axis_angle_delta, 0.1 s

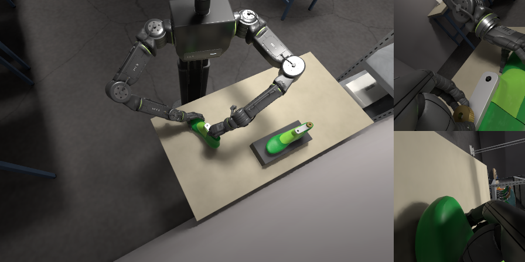R 356 -68 31, 44 37 -82, -56 83 7, 81, tips 11 -8 104, 16 89 104, 3 87 106, -11 83 102, -23 82 89. L 479 7 159, 1 0 -100, -1 100 0, 20, tips 13 -23 104, 21 -54 105, 5 -57 106, -8 -36 47, -18 -35 43. Base. Camera 811 -182 1099, -35 9 -93, 18 98 3

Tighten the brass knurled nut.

right position: 0.1 0.0 -0.2; gripper: 6.8; thumb: 0.3 1.1 0.3; index: 0.1 -0.7 0.2; middle: 0.0 -0.3 0.0; ring: 0.0 -0.1 0.0; little: 0.0 0.0 0.0
left position: 0.0 -0.1 0.0; rotation: 0.00 0.01 -1.00 5.5; gripper: 0.5; thumb: -0.1 -3.2 -1.5; index: -0.3 1.6 -0.7; middle: 0.0 1.8 -0.8; ring: 0.0 0.0 0.0; little: 0.0 0.0 0.0
base: 0.0 0.0 0.0
